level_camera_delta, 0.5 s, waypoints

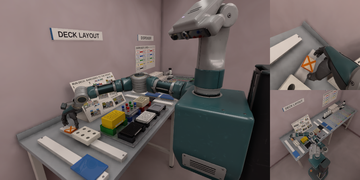R -391 432 724, 0 100 0, -91 0 42, 74, tips 15 3 125, 24 91 126, 6 91 125, -10 40 66, -22 39 60. Base. Camera 489, -1 30 95, 100 4 0

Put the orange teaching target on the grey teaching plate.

R499521501500500500478t500511500i500489500m500486500r500500500l501500499 B500500500
